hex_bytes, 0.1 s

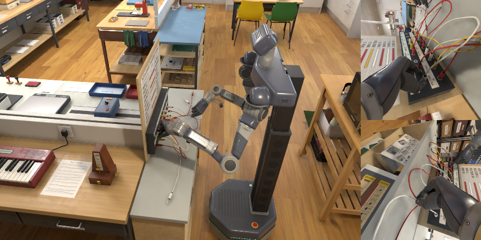R 79 1174 1581, -68 71 19, -27 0 -96, 0, tips 15 39 125, 17 53 126, 6 45 63, -10 43 56, -22 42 51. L -127 1048 1224, -70 71 10, -14 0 -99, 0, tips 16 -36 123, 17 -57 125, 6 -45 63, -10 -42 56, -22 -42 51. Base. Camera 1222, 0 61 79, 100 1 0

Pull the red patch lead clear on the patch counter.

800800800800800800FFF800800800800800800800800800800800800800800800800800800800800800FEF7FA8758277F278C82D80080F81080C80C7FF800800800800800800
